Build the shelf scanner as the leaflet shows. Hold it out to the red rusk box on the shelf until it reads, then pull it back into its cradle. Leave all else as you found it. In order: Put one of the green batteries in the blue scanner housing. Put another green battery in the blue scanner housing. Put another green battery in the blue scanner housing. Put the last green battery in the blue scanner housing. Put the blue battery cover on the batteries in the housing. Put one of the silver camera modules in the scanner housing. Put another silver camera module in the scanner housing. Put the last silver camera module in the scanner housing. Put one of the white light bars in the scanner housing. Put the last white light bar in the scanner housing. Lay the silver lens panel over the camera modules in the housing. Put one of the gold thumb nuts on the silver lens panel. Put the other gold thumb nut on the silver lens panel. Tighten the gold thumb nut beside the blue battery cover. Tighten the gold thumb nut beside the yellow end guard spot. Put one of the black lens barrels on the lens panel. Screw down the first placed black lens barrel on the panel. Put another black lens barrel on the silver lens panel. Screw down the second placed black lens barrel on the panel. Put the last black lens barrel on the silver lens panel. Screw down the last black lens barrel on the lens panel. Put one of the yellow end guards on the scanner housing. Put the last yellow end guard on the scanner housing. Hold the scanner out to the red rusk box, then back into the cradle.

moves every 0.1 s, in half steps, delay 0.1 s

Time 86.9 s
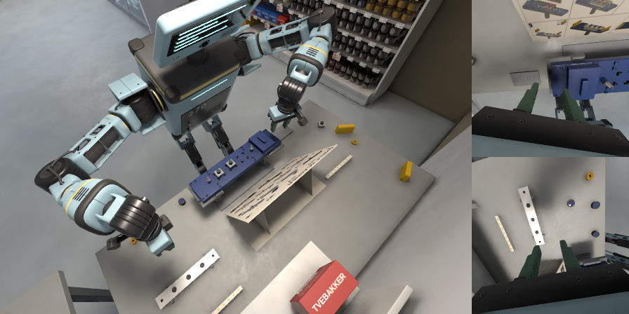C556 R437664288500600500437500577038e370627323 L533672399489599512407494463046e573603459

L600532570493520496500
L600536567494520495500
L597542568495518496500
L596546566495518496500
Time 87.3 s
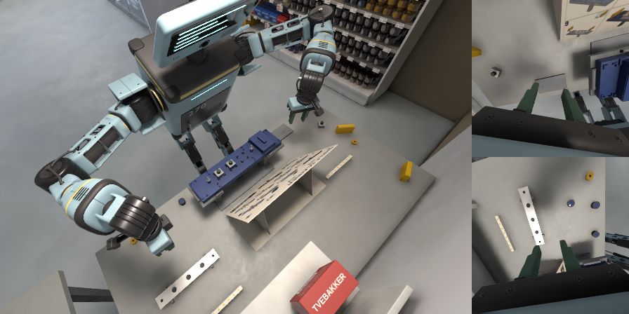C556 R437664288500600500437500577038e370627323 L557680416493599508402495478046e579611483

L596550566494518495500e494542589
L597550565494520495500
L597548565495520496500
L596550566495518496500
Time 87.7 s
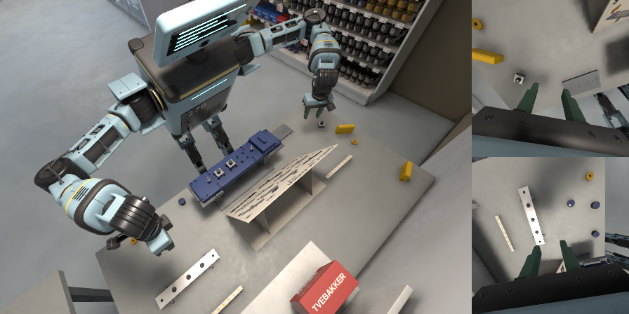C556 R437664288500600500437500577038e370627323 L578691431496600504400497493046e578621503

L586552559494518495500
L573554550495516496500
L552550535498510496500
L526542516
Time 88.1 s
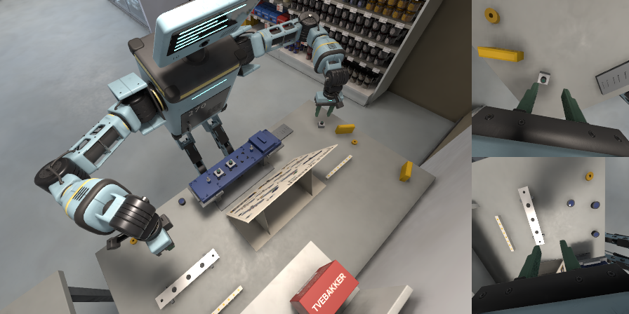C556 R437664288500600500437500577038e370627323 L596702443499600500400499505046e575628514

L507528504498502499500
L500512500
hold
L500500500
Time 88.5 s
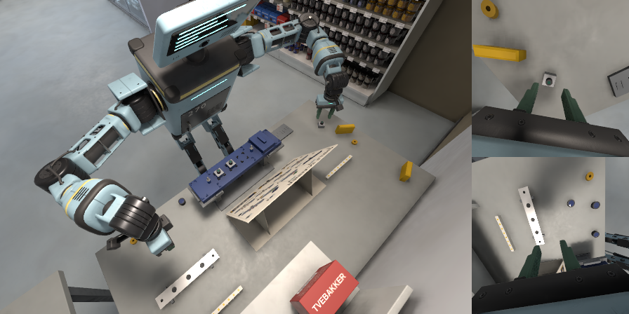C556 R437664288500600500437500577038e370627323 L598707445500600500400500506046e575630515

hold
L501512498
L501532498
L501546498500502500500
L504550498
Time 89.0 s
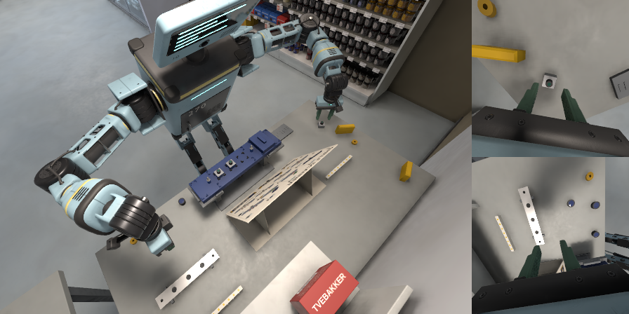C556 R437664288500600500437500577038e370627323 L598710445500600500400500506046e575630514

L504544498e505516488
L501534498500502500500
L500522500
hold
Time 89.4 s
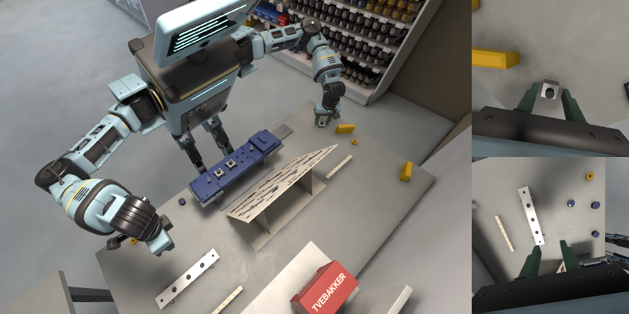C556 R437664288500600500437500577038e370627323 L598720444500600500400500508046e576633511

hold
hold
L501500498
L501500498500500500460
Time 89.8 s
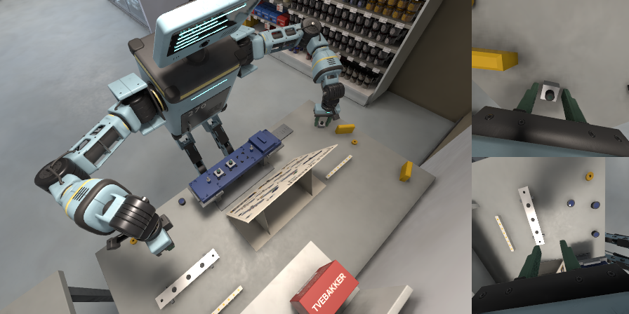C556 R437664288500600500437500577038e370627323 L598721444500600500400500508046e576633510

L500500500500500500460
L500500500500500500464
hold
L500496500
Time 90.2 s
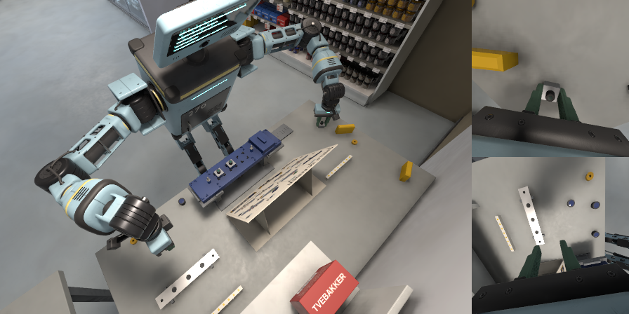C556 R437664288500600500437500577038e370627322 L599721444500600500400500508029e576633510

L500478500
L495456496500498500500
L473432483500494500500
L449414468500488500500
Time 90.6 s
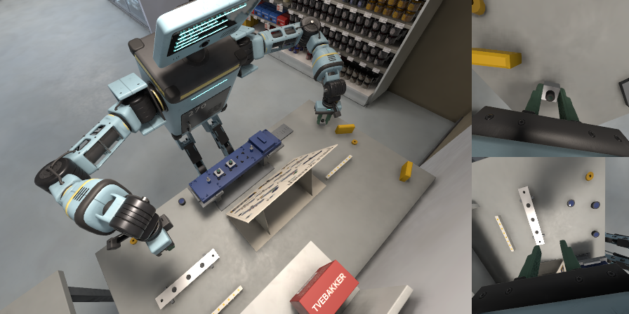C556 R437664288500600500437500577038e370627323 L597714444500600500400500507029e576633512

L431412455500484500500
L420420446500480500500
L417426444500480500500e515468457
L417428444502480501500e512464448
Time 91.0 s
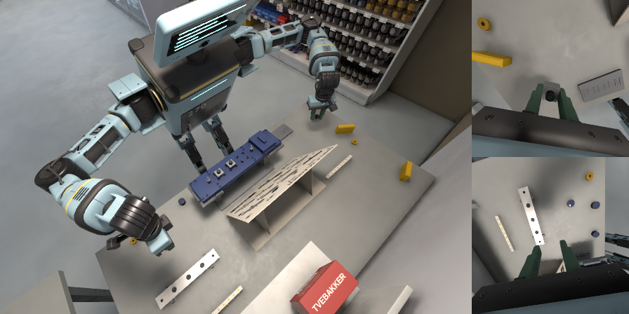C556 R437664288500600500437500577038e370627323 L582696433501600499400501494029e576629510

L417428444502480501500e513460443
L415428443500480500500e511456436
L414430441499480502500e506450427
L411436442499480502500
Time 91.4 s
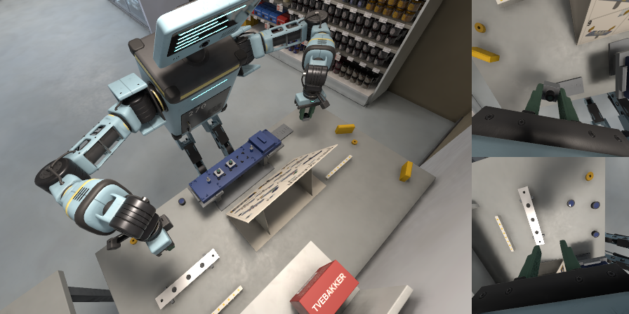C556 R437664288500600500437500577038e370627322 L564680421501600500402501479029e579620498

L408444439499480502500
L405452436500480500500
L402462434500478500500
L398470431499478502500e473454392
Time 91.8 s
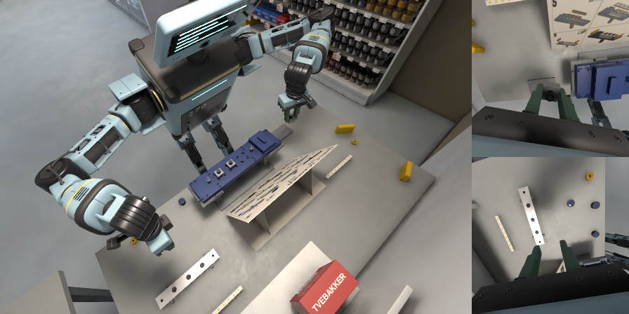C556 R437664288500600500437500577038e370627322 L544668407501600500406501465029e579610478

L397480430499480502500e464456393
L397488430499480502500e453460391
L397496430499480502500
L397500430499480502500
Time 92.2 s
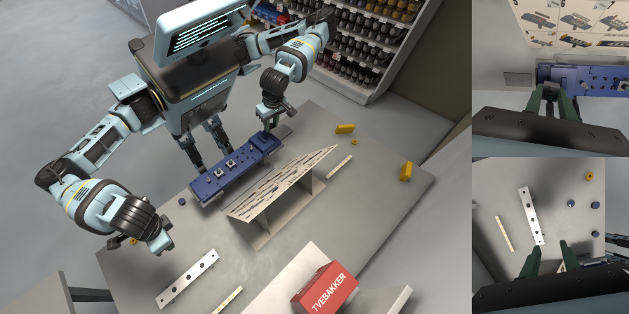C556 R437664288500600500437500577038e370627322 L521665392500600500413501450029e571600454

L398510431499480502500
L403522435499482502500
L423544449499486502500
L447562464497490500500e456518443
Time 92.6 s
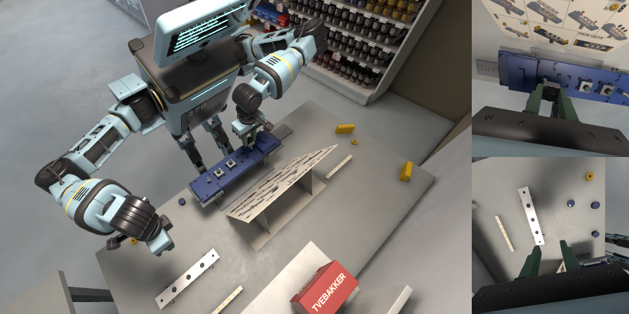C556 R437664288500600500437500577038e370627322 L500668378500600501421500439029e556598431

L474558481
L492542494500498500500
L501522498
hold
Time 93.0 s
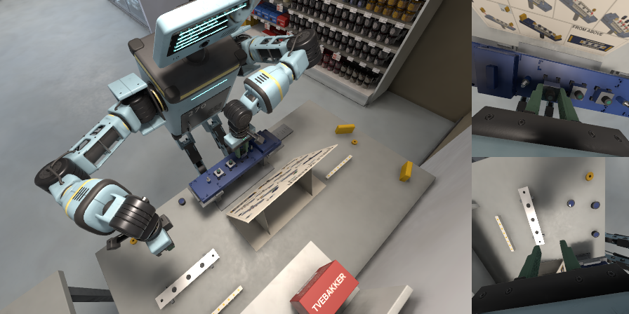C556 R437664288500600500437500577038e370627323 L494679374500600500423500436029e550602422

hold
hold
L503506500
L503514500
L503516500
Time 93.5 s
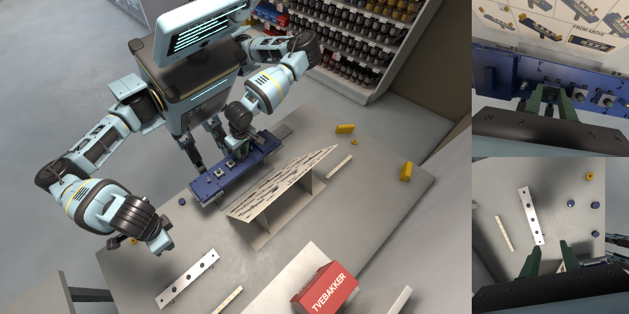C556 R437664288500600500437500577038e370627323 L495680374500600500423500436029e550603422

L501514498
L500514500
L500512500
hold
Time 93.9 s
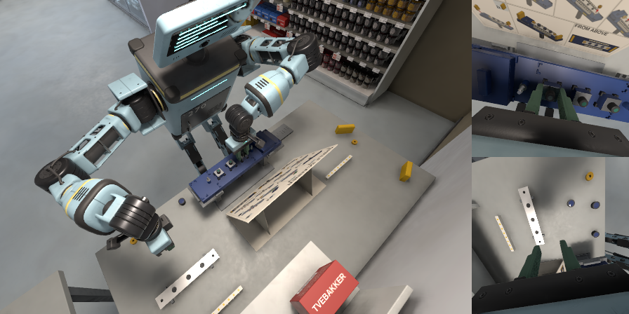C556 R437664288500600500437500577038e370627323 L495683374500600500423500436029e551605421

hold
R500500500500500500492 L500502500500500500510
L500502500500500500509
L500502500
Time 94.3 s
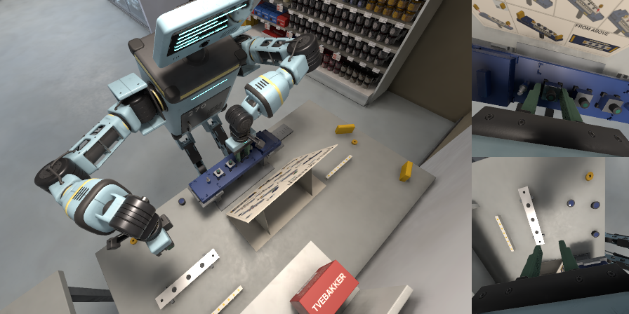C556 R437664288500600500437500577030e370627323 L495683374500600500423500436039e551605421

hold
R504500495 L500498500
R518502478497500497500 L500472500
R537510458494500495500 L507444504500498500500
R555528437489500491500 L544436516500480500500
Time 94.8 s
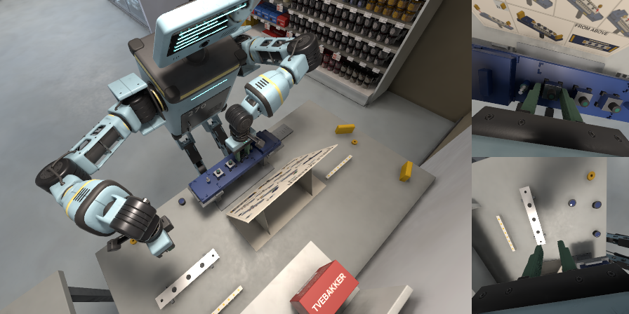C556 R439664286501600499437502577030e372627322 L495681374500600500423500436038e551604422

R567548426486500489500 L583446532500460500500
R569566423486500489500 L608464543500448500500
R567574426485498487500e556522486 L617480547500442500500e559484595
R562580429483498489500 L618488546500442500500e553490599
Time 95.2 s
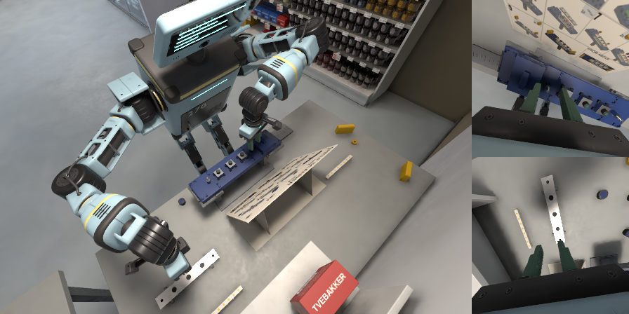C556 R452674271508599491437512577030e384630318 L510670380500600500442500419038e560598436

R557582431483500489500 L617486547500442500500
R559586432485500487500 L618488549500440500500
R558584434486500489500 L619488547500440500500
R548580446488500490500 L621490546501442498500
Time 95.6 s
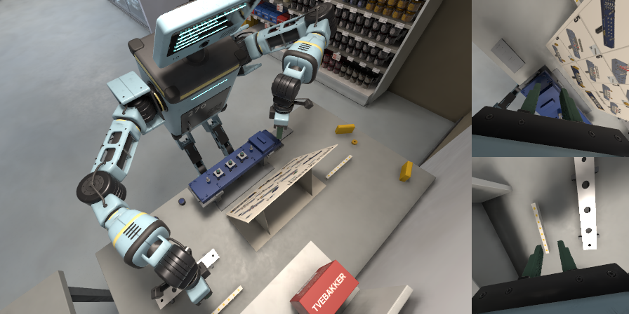C556 R463689258515597482438524575030e397637316 L532667389500600499477499403038e571598458

R536574460489500491500 L619490547501442498500e517510579
R520558475 L617490547500442500500e518524575
R509540489 L615492546500442500500e518534567
R503522497 L610496542501446498500
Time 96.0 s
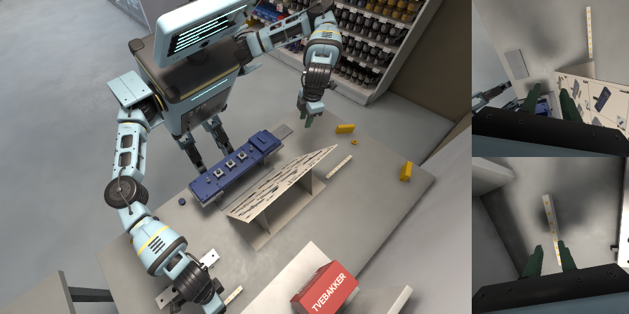C556 R473706248522594475440533573030e410645318 L558665399500600500522500402038e576602476

L596500538501454498500
L571498528501464498500
L549500520501476498500
L526500509498488499500
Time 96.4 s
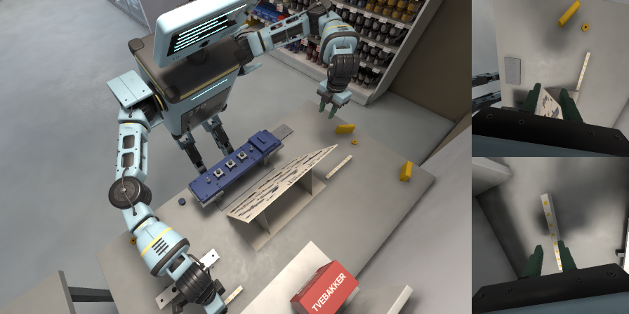C556 R473709247522594474440534573030e411646318 L582664409499600500559500419038e578607485

hold
hold
hold
hold
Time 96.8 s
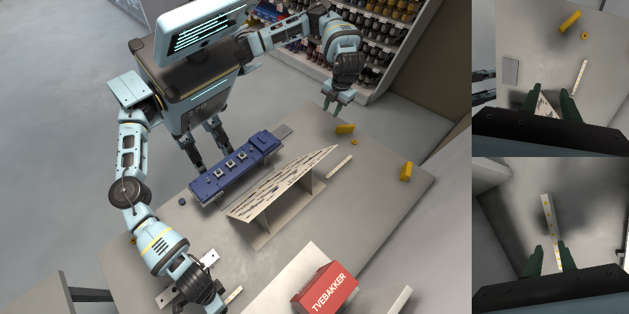C556 R473709247522594474440534572030e411646318 L586664410500600499563500423038e578608487

hold
L498498499
hold
L500500497
hold
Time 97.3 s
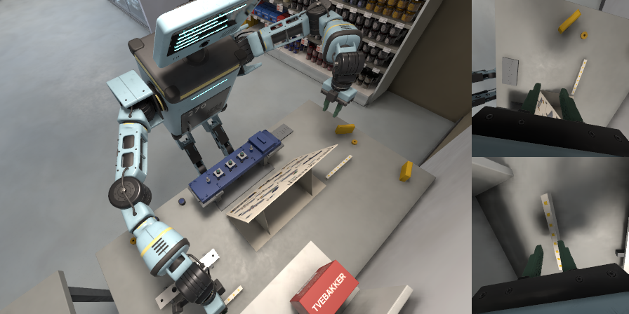C556 R473709247522594474440534573030e411646318 L585664410500600499563500422038e578607487

hold
R500522497
R498542496
R497544497
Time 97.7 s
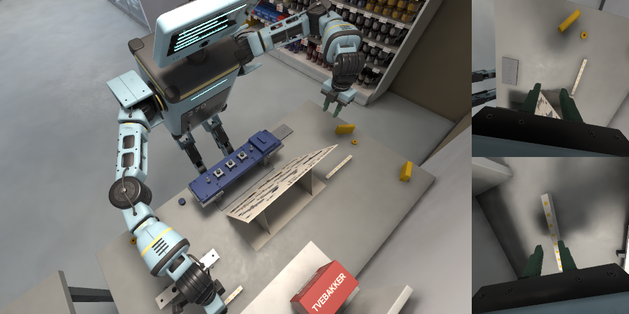C556 R473711246522594474440534572030e411647318 L585664410500600499563499422038e578607486

R498530496
R498516499
R500504500
hold
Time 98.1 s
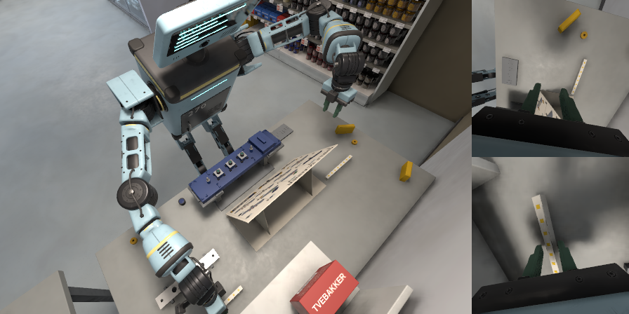C556 R473718246522594474440534573030e414651319 L585664410500600499563500422038e578607486

hold
R500500500500500500470
hold
hold
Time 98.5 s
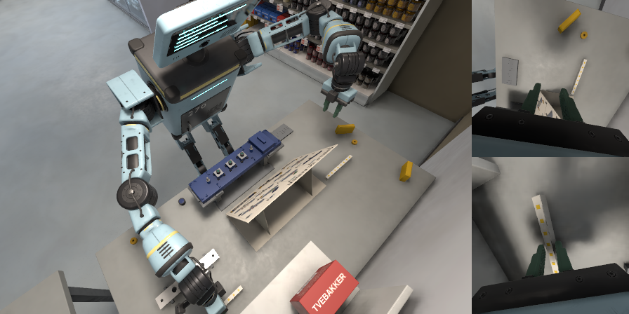C556 R473718246522594474440534573016e414651319 L585664410500600499563500422038e578607486

hold
R500494500
R500474500 L500500500
R502440507
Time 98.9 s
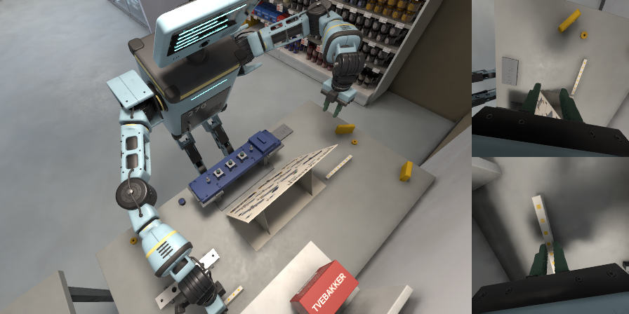C556 R473716246522594474440534572013e413650319 L585664410500600499563500422038e578607486

R503406521503500503500
R503388537505500504500
R506386546506500505500
R506388552508500506500
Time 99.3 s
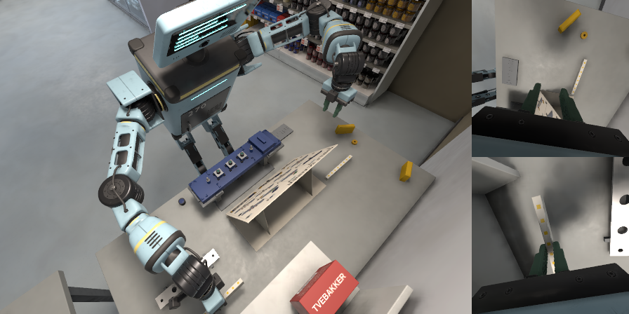C556 R474696252520595476440532573013e407642317 L585664410500600499563500422038e578607487

R508388553509500508500
R508388553509500508500
R508388553508500506500
R508388556509500505500e509444502
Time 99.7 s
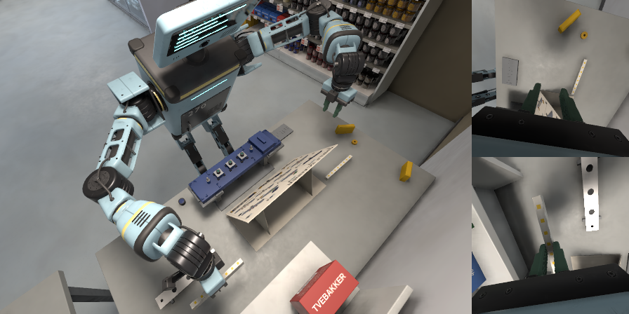C556 R475672263515597481438525575013e403630316 L585664410500600499563500422038e578607487

R508388556511500506500e512442507
R509392562509500508500e516444508
R512400573508500506500
R514420587508500506500
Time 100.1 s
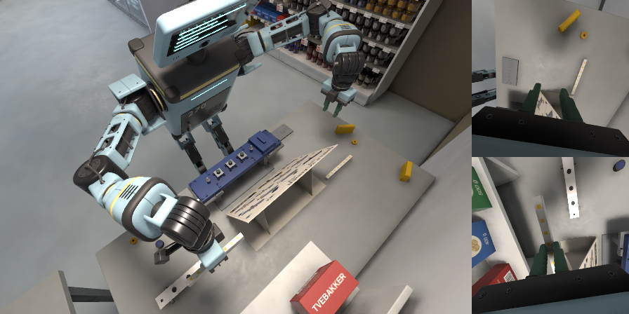C556 R476648276511598486437518576013e405619318 L585664410500600499563499422038e578607487

R515444604508498506500
R519466615508498506500e498470509
R518486622506500505500e499472507
R519500625507500504500e503480505
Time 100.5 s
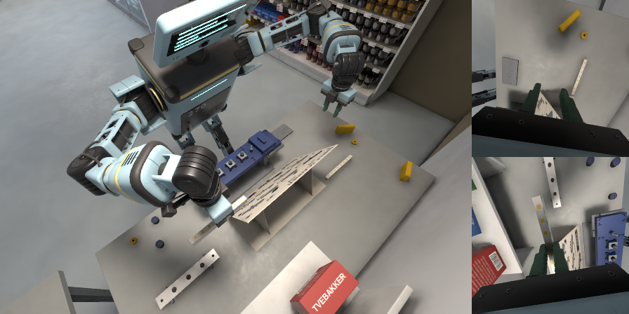C556 R480638299507599491436512576013e406611319 L585664410500600499563500422038e578607487

R519510625507500504500
R518520622507500504500
R519536617507500504500
R517554611507500504500
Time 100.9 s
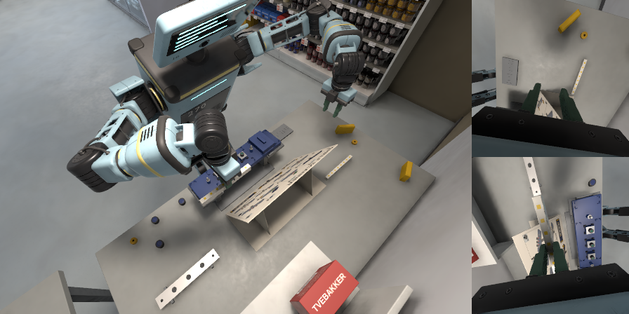C556 R484641325504600494436507577013e407609320 L585664410500600499563500422038e578607487

R515570601507500504500
R512586588505500504500e533524498
R511598577505500504500e531530497
R510598566
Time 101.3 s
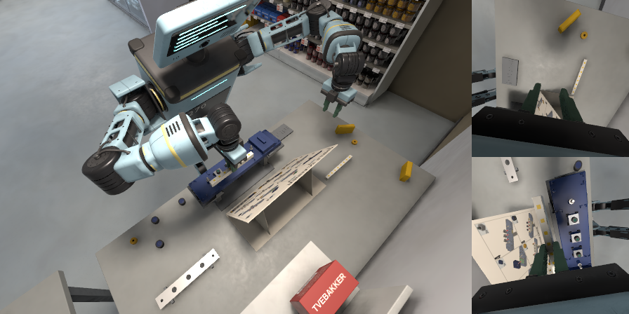C556 R487657345501600497436503577013e414612320 L585664410500600499563500422038e578607487

R508586556504500501500
R505570541
R504550524
R503530513
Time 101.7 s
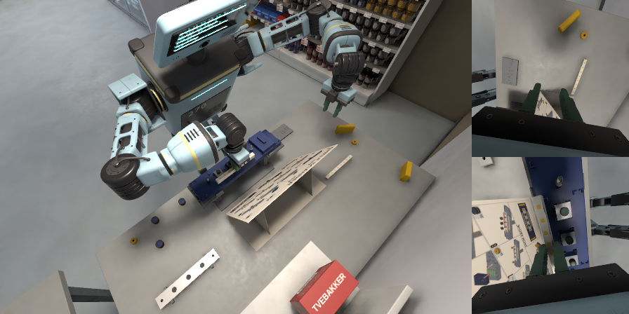C556 R488673355500600500436500577013e420620319 L585664410500600499563500422038e578607487

R501512506
hold
hold
R498506499501500498500
R497512497503500497500
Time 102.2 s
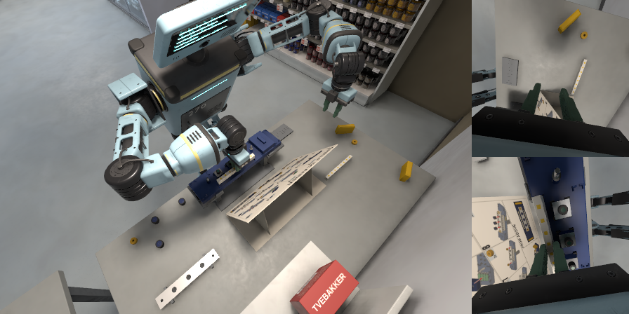C556 R488677357500600500436500577013e421623319 L585664410500600499563500422038e578607487

R497514497
R498514499501500498500
R500512500
R500512500
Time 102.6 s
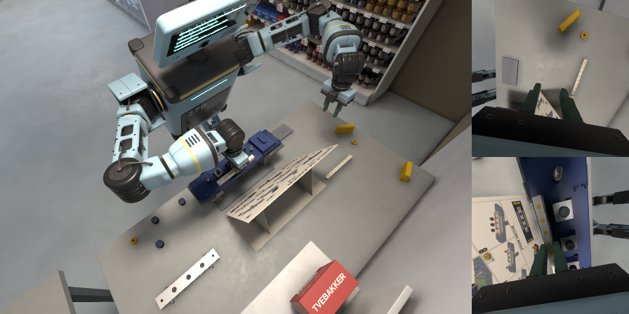C556 R488680357502600501436501577013e420625319 L585664410500600499563500422038e578607487

hold
R500508500
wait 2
R500514500
R500520500
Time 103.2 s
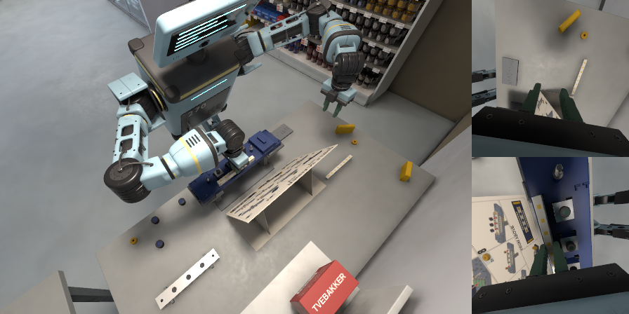C556 R488681357502600501436501577013e420625319 L585664410500600499563499422038e578607487

R500526500
hold
R500516500
R500506500
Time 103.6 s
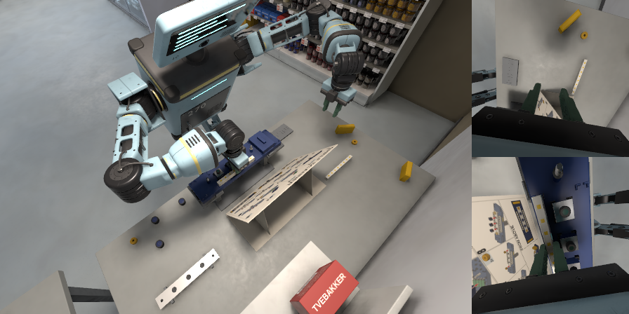C556 R488681357502600501436501577013e420625319 L585664410500600499563499422038e578607487

R499504502
hold
hold
hold
R500504500502500501510 L500500500500500500492
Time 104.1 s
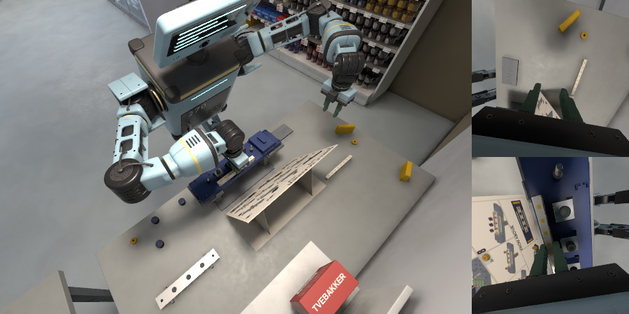C556 R488681357502600501436501577013e420625319 L585664410500600499563500422038e578607487

R500504500502500501505
hold
hold
R500494500 L503502497
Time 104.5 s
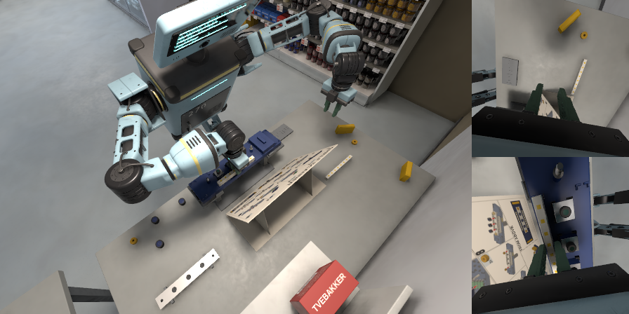C556 R488682357502600501436500577018e420626319 L585664410500600499563500422030e578607487

R500472500 L514508477
R495450493e489466501 L526518454
R470448457 L535546436
R443458421 L539574428e502520416
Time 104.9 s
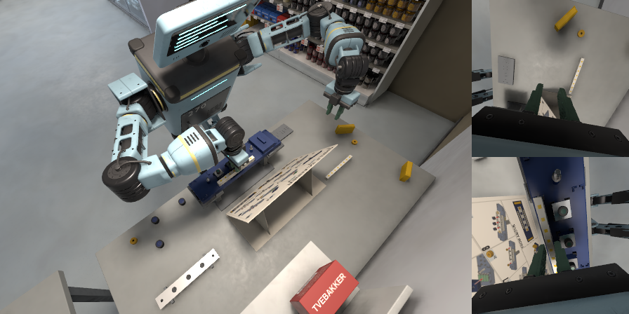C556 R488676356502600501436500577018e419622319 L588666405500600499563500422030e578608481

R429474404500500500500 L539590428
R427484403499500502500 L536596434
R429488404 L535602438500500500500
R430486406 L534602440
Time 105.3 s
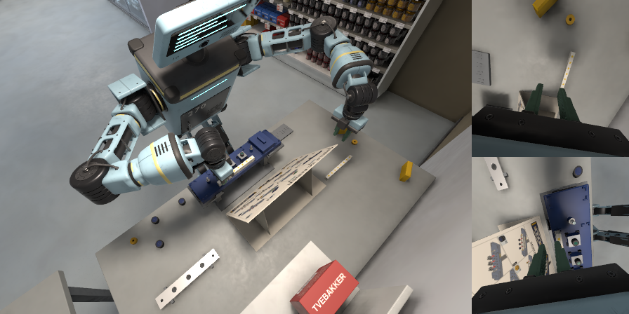C556 R476670340502600501436500577018e399621317 L596681392500600500563500422030e578615463

R429488404499500502500 L528596451
R427490403e429500514 L521584463
R429490404 L512562479
R429490404499500502500 L505544491
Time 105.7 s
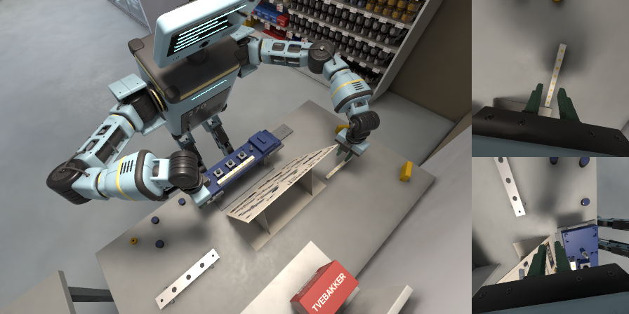C556 R458667317501600501436500577018e382623319 L603704379499600500563501423030e575628448

R429492404 L503520497
R429494404 L500508500
R434496411499500502500
R442498423
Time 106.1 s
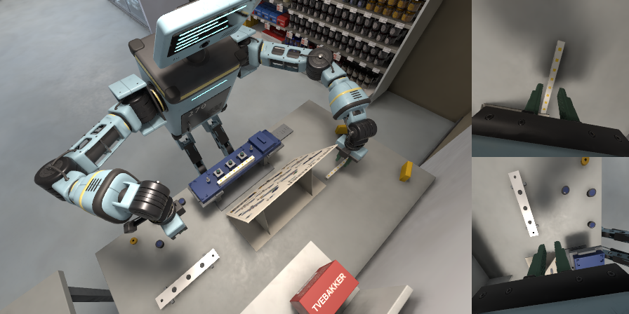C556 R443665296501600501436500577018e372625322 L603710378500600500563500423030e574632446

R456498443e489496504
R471500460497500500500
R487500479
R495502493499500502500 L500502500
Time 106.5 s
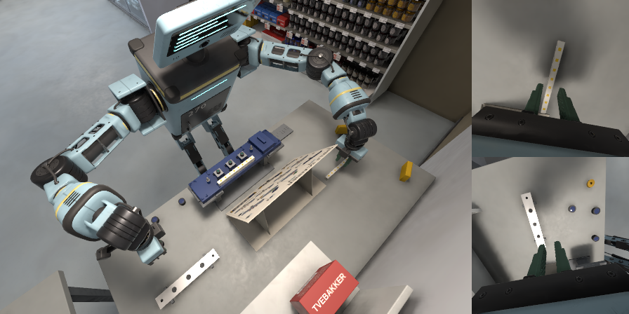C556 R433664283501600501436500577018e369625323 L604710378500600500563500423030e574631446

hold
hold
L500516500
L500532500
